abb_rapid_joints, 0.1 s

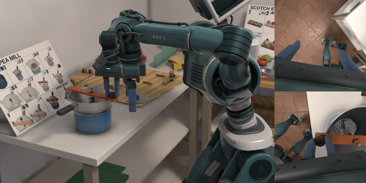R joints 104 21 -93 98 -76 90 10, 428 -35 1024, 0 0 -100, 92 -40 0, 27. L joints -20 127 37 108 127 -90 37, 382 303 1136, 0 0 -100, 0 -100 0, 110. Torso joints 379. Base. Camera 469 1555 1658, -8 -93 -37, -100 9 -3
T_ROB_R: MoveAbsJ [104.4,21.0,-93.3,97.7,-76.5,90.2,10.0], vmax, fine, tool0;
T_ROB_R: g_MoveTo 26.9;
T_ROB_L: MoveAbsJ [-19.8,127.2,37.0,108.4,126.6,-89.6,36.7], vmax, fine, tool0;
T_ROB_L: g_MoveTo 110.0;
Set_torso [379.4];
Set_base [0.0,0.0,0.0];

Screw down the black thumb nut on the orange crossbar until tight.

T_ROB_R: MoveAbsJ [106.4,21.1,-95.6,97.8,-74.8,88.4,37.4], vmax, fine, tool0;
T_ROB_R: g_MoveTo 0.0;
